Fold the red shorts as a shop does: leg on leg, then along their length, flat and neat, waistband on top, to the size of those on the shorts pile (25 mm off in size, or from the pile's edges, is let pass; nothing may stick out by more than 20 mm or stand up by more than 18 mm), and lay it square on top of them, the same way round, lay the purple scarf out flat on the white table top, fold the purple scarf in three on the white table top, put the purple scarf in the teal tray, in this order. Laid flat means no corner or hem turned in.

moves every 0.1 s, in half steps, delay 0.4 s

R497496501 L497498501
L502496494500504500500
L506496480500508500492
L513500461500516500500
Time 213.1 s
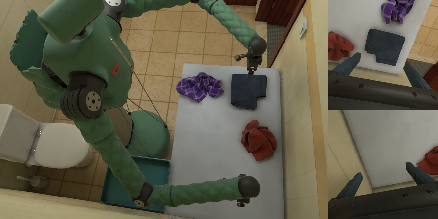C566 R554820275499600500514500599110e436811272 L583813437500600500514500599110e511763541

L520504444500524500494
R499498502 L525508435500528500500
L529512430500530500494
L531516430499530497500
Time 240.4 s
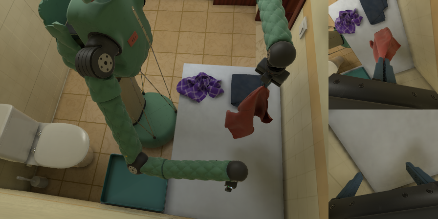C566 R545820291499600500533500594110e428811312 L578738374501600500572500430003e574707499

hold
hold
hold
hold
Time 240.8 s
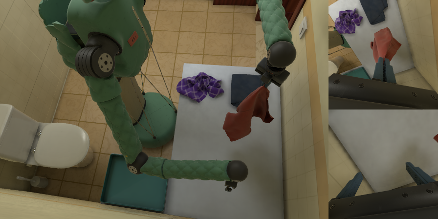C566 R545820291499600500533500594110e428811312 L578738374501600500572500430003e574707499

hold
L498496503
hold
hold
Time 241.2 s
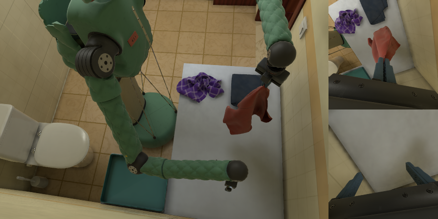C566 R545820291499600500533500594110e428811312 L578738374501600500572500430003e574707499

hold
hold
hold
hold
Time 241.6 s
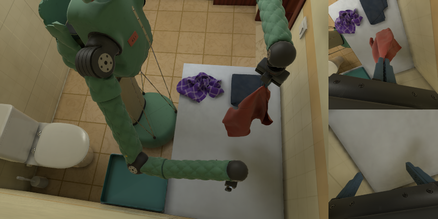C566 R545820291499600500533500594110e428811312 L578738374501600500572500430003e574707499

hold
hold
hold
hold
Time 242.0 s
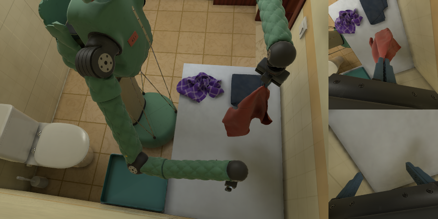C566 R545820291499600500533500594110e428811312 L578738374501600500572500430003e574707499

hold
hold
hold
hold
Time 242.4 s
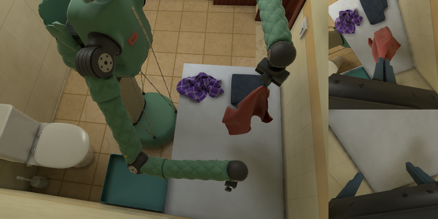C566 R545820291499600500533500594110e428811312 L578738374501600500572500430003e574707499

hold
hold
hold
R501490506499496497500e508490491 L498494503500502500500
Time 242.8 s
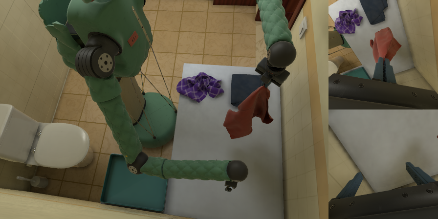C566 R545820291499600500533500594110e428811312 L578738374501600500572500430003e574707499

R505484510500490493497e501482479 L498492503500506500500
R509480515499482487500e494474470 L498492503500508500500
R512480522499476483495e487470465 L497492505500512500500
R514476523500472481505e483464460 L498494506500514500500
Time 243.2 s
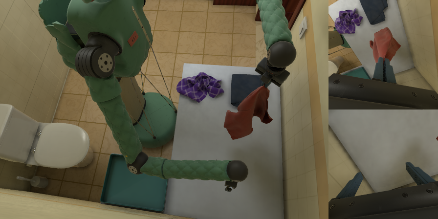C566 R545820291499600500533500594110e428811312 L578738374501600500572500430003e574707499

R514476523501470479490e482466462 L498494506498514499500
R514476526501470479500 L498496506498514499500
R514478526501470479500 L497496505500514500500
R516476527500470478500 L498496503499514502500
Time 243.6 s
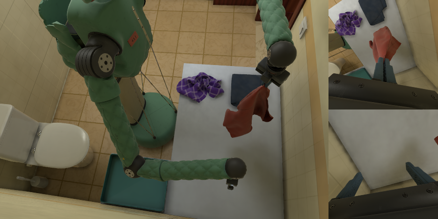C566 R547817294508600500521499598110e424806306 L578738374500600500567500426003e574706499

R514474526500472478497 L498496503499514502500
R514474526501472479500 L499498504500514500500
R512476525501472479500 L498496503500514500500
R512476525500470478500 L498496503500514500500
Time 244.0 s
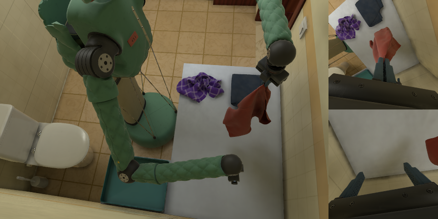C566 R550813298522598503499497600100e419802300 L578737375501600500559499420003e574707499

R513474528500470478495 L497496505500514500500
R513474528501472479500 L497496505500512500500
R513474528501472479500 L498496506500512500500
R512474529500470478500 L499496504500514500500
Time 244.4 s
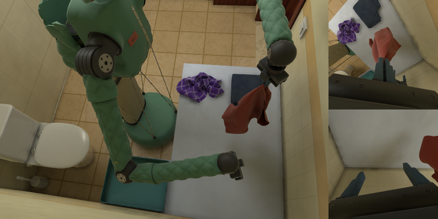C566 R553808303535593510477498597097e416802300 L578737375500600500551500414003e574707499

R510474528499470480496 L499496504500514500500
R510474528500472481500 L498496503500514500500
R510472528501472479497 L497496505500514500500
R512474529500470478500 L497496505500514500500
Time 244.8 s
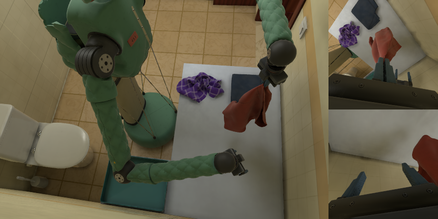C566 R557803308546587519457503590092e414803300 L578737375500600500542500409003e574707499

R510474528499470480500 L498494503498514499500
R510472528501472479500 L498494503498514499500
R510472528501472479495 L497496505500514500500
R510474528500470478500 L497496505500514500500
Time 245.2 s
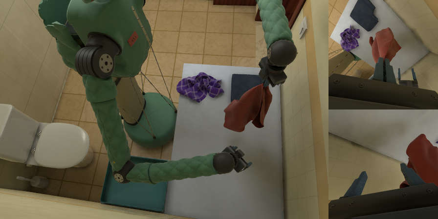C566 R559798314553580530439511579085e413803300 L578738375500600500533500405003e574707499

R510474528499470480500 L498496503500514500500
R509476527500472481500 L498496503500514500500e499500487
R507474529501472479496 L497496505499514502500
R509472530500470478500 L497494505499514502500
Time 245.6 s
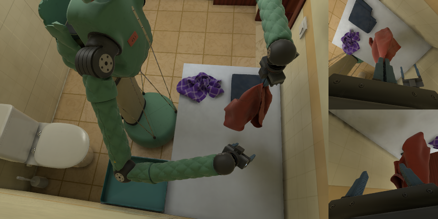C566 R562793320557571542426521564080e414804301 L578737375501600500523500403003e574708500

R509472530500470478497 L497494505500514500500
R507474529500472481500 L499496504500514500500
R506478528500472481500 L499496504500512500500
R506476528500472481500 L497494505500512500500
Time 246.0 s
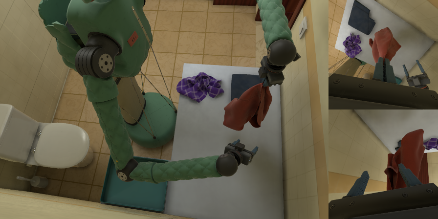C566 R564789325556563554418533547076e417805302 L578737375500600500513500401003e574707500

R505476525500474481497 L497494505500512500500
R504480519500480486500 L498496503500510500500
R502486516501486491500 L496496502500508500500
hold
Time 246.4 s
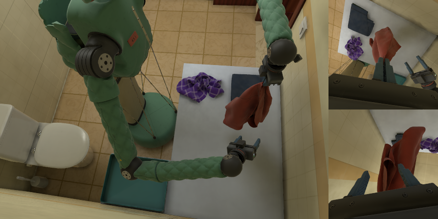C566 R566784330552555566416546528073e422806304 L578737376500600500503500400003e574707500

hold
R498496503498500499500
hold
hold
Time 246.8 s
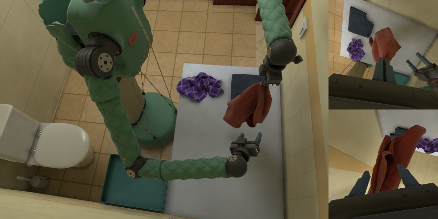C566 R568780334547549574418555515070e427806306 L578737376500600500495500400003e574707500

hold
L499498504
R498498506 L499500504
hold
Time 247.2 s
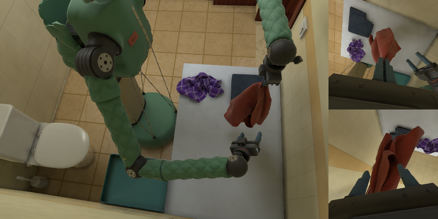C566 R568780335546549574418555515070e427806306 L577737376500600500495500400003e574707500

hold
hold
hold
hold
